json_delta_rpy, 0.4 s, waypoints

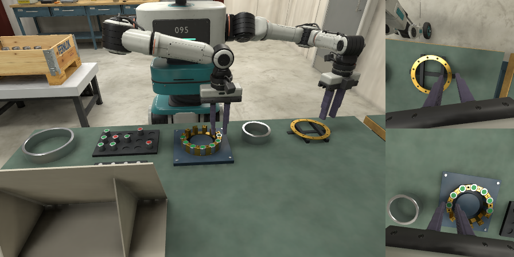R 362 122 928, 0 0 -100, 3 -100 0, 29. L 277 546 928, 0 0 -100, -28 96 0, 34. Base. Camera 1078 24 1405, -84 1 -55, 2 100 -2

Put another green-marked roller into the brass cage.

{"right": {"position": {"x": -10.4, "y": -64.0, "z": 20.1}, "rotation": {"roll": -0.4, "pitch": -0.2, "yaw": 4.6}}, "left": {"position": {"x": 0.0, "y": -0.1, "z": 0.1}}, "base": {"forward": -0.1, "left": 0.0, "turn_left": 0.0}}
